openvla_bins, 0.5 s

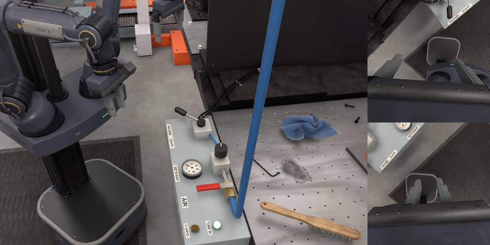R -185 -41 927, 11 77 63, -47 60 -65, 31. L -50 -311 1151, 0 75 66, -59 53 -61, 110. Camera 1746, 0 -75 -66

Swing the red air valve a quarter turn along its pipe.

198 194 112 117 119 79 0 128 128 128 128 128 128 255
